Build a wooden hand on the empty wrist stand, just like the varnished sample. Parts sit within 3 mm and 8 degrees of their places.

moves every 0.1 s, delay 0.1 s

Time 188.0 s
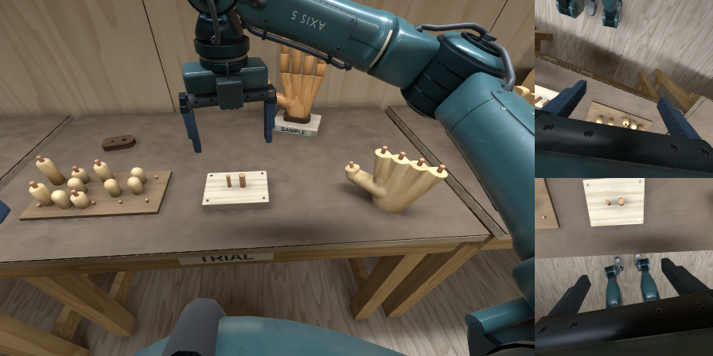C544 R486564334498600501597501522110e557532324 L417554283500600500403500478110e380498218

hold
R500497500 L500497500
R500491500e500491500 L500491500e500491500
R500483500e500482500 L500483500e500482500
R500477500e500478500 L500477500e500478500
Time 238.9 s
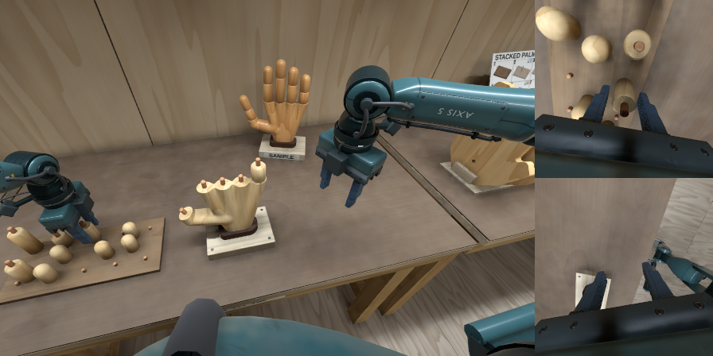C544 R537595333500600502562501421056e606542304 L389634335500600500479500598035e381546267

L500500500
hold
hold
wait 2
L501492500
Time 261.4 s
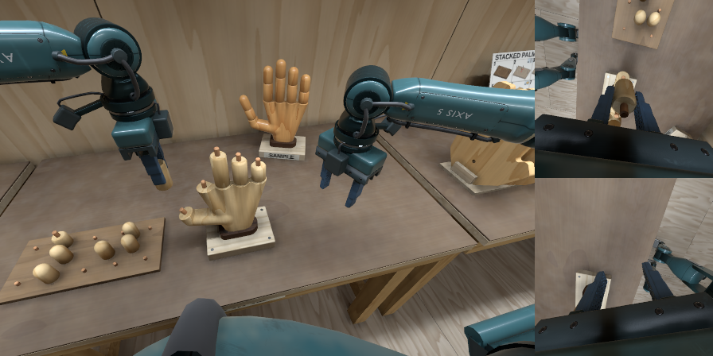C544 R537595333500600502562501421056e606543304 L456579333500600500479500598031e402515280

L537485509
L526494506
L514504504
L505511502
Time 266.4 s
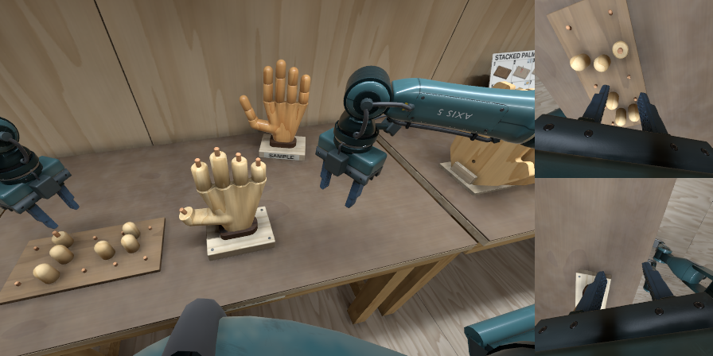C544 R537595333500600502562501421056e606543304 L381616331500600500532500595045e376539260

L471521498500506500500
L483519499
L493516500
L499509500
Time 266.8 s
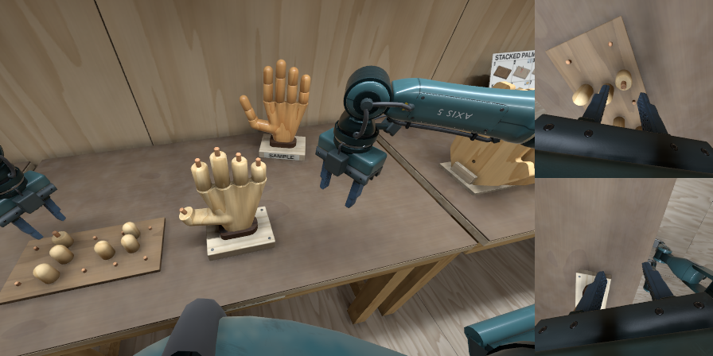C544 R537595333500600502562501421056e606543304 L372624331501600499537500593045e377544261

hold
hold
hold
L500507500
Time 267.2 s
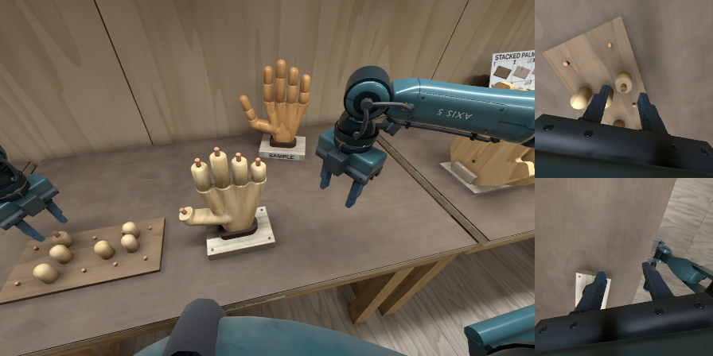C544 R537595333500600502562501421056e606543304 L372625331500600500537500593045e376544261

L499515500501501501500
L500521500
L500523500500500500500e504509505
Re500497500 L500521500e505507508
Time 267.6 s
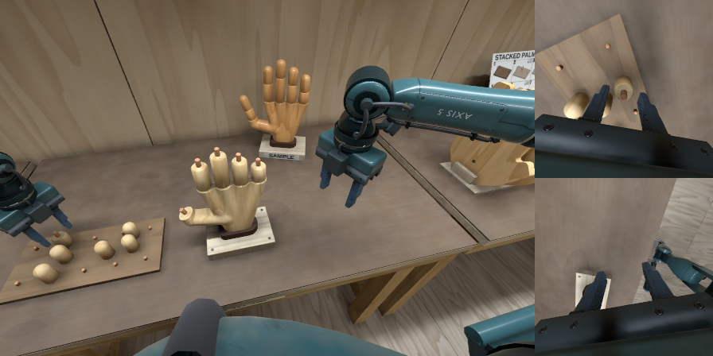C544 R537595333500600502562501421056e606543305 L372633331500600500538500593045e378547262

L501516501e504507505
L500508500
L500503500
hold
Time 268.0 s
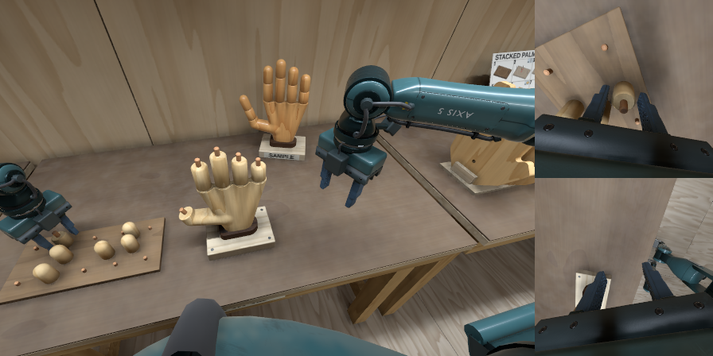C544 R537595333500600502562501421056e606542304 L372638331500600500538500593045e379550264

L500500500500500500460
L500500500500500500460
L500500500500500500460
L500500500500500500466
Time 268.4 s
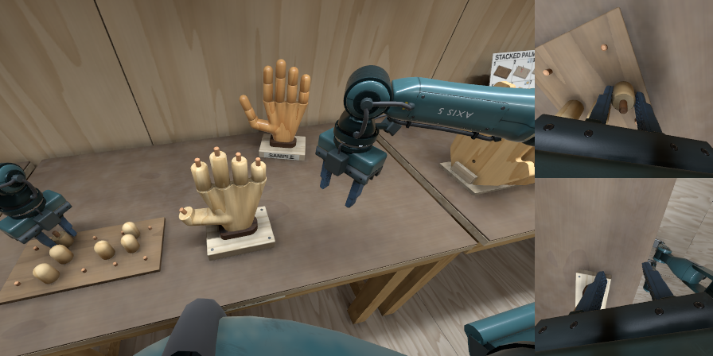C544 R537595333500600502562501421056e606542304 L372638331500600500538500593032e379550264

hold
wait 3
L500491500
L501481499
L506471499500499499500
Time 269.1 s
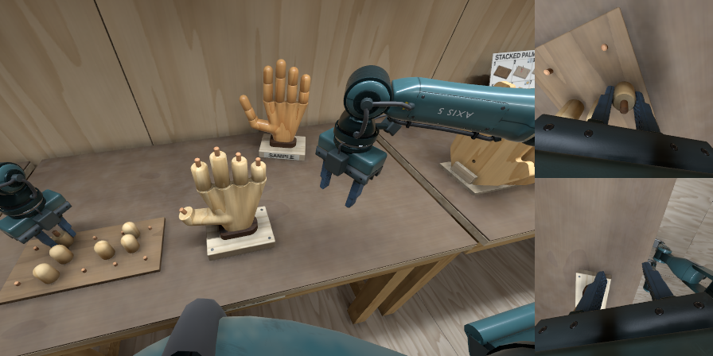C544 R537595333500600502562501421056e606542304 L372635331500600500538500593031e378547262

L514466500500497498500
L528469500499494496500
L541476500499491494500
L547480501499489493500
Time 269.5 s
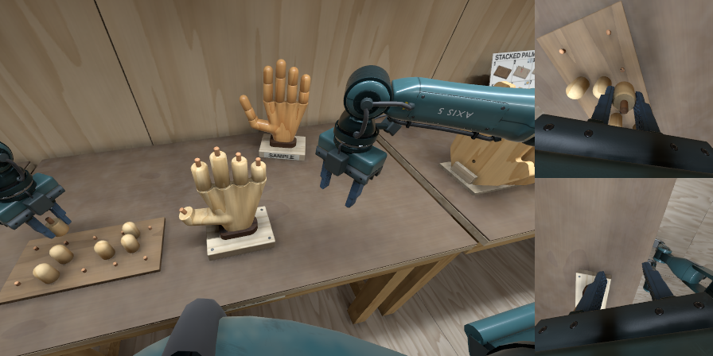C544 R537595333500600502562501421056e606542304 L382622331504600500531499595031e376541260

L549481501499489492500e502489502
L550481501499489492500
L551481500499489492500
L551481500499489492500
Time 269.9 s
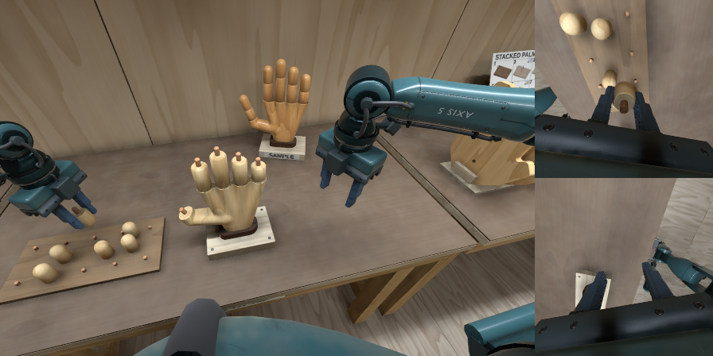C544 R537595333500600502562501421056e606542304 L403613331515599501514497599031e377537261

L551481501500489492500
L551481501500488492500
L550481501499488492500
L550480502499489492500
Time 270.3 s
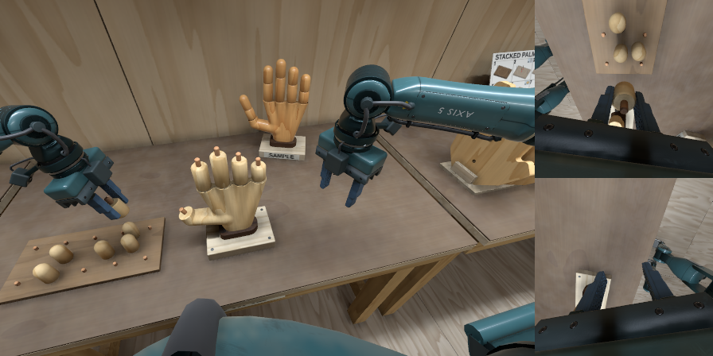C544 R537595333500600502562501421056e606542304 L426604331526596504496497600031e379534264

L549481502500490492500e510490512
L541487501500491493500
L532493500500493495500
L521503501500496497500
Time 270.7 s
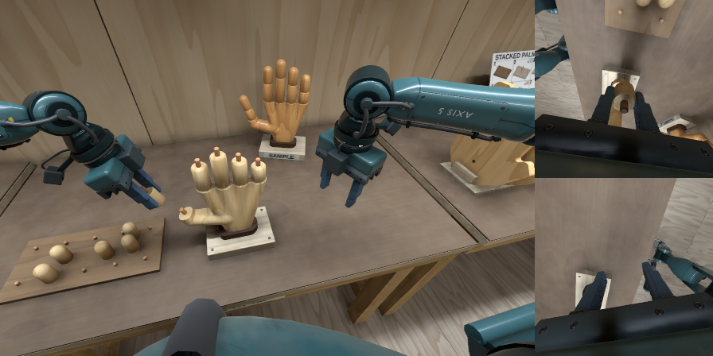C544 R537595333500600502562501421056e606542304 L446598332535593508481499598031e383531268

L511509502
L504508501
L501503500
hold
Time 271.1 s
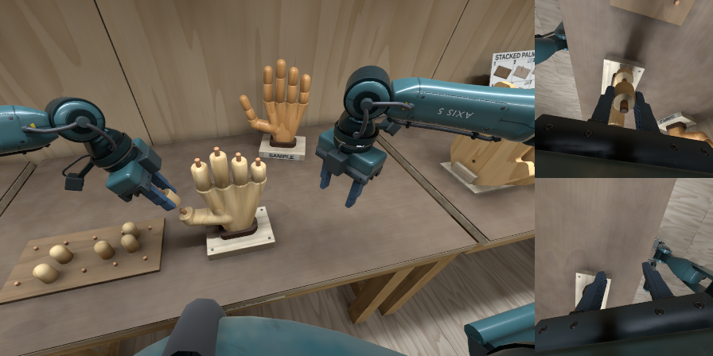C544 R537595333500600502562501421056e606542304 L451600332537593509478499598031e384532270

hold
L501505500499500500500
L503510501
L503511501499500500500
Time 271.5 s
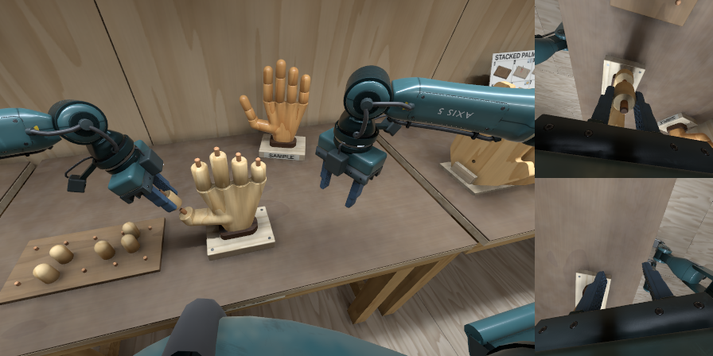C544 R537595333500600502562501421056e606542304 L452602332537593508479500598031e385533271

L503509501
L503508501
L503507501
hold
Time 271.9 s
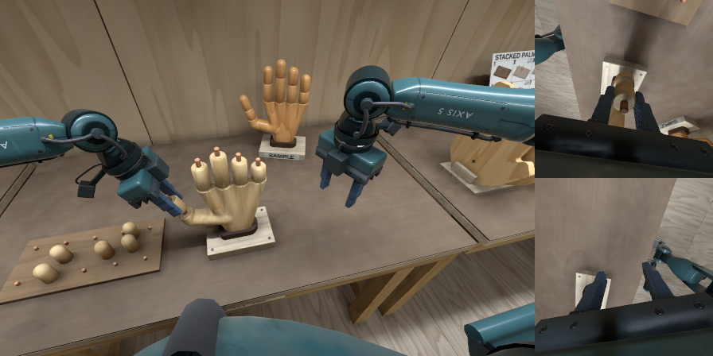C544 R537595333500600502562501421056e606542304 L453606333537593507478501598031e386535272

L500501500
hold
L500500500
L500501500
L501505501
L502509501
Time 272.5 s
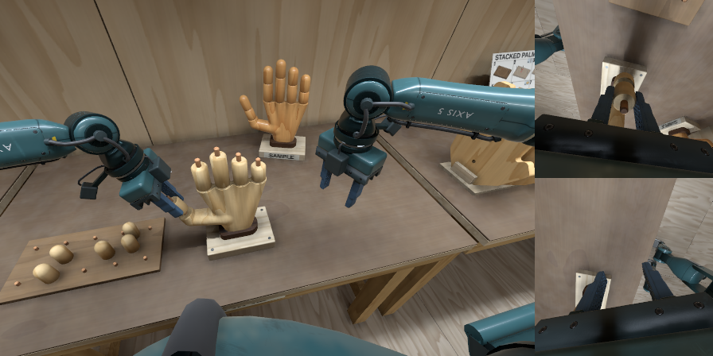C544 R537595333500600502562501421056e606542304 L453607333537593507478501598031e386535273

L502507500
hold
hold
hold
